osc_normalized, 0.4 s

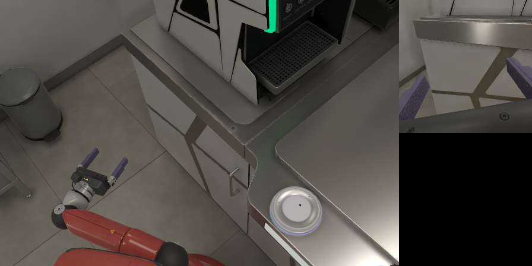R 358 -67 879, 38 -92 -7, -90 -39 20, 110. Camera -399 69 2032, 46 -29 -84, -64 -76 -9

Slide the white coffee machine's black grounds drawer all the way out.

[0.002, 0.004, 0.220, 0.000, 0.000, 0.000, -1.00]
